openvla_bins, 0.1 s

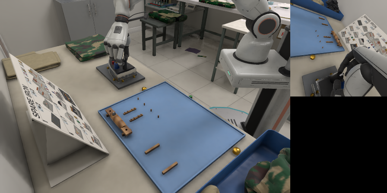R -109 -168 956, 2 79 61, -25 59 -76, 13, tips 24 42 154, 25 89 156, 9 63 99, -14 59 88, -30 57 79. Base. Camera 551, -2 -79 -61

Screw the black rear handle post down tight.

128 128 128 128 128 128 26 124 129 127 132 127 128 128 128 128 128 128 128 128 128 128 128 128 128
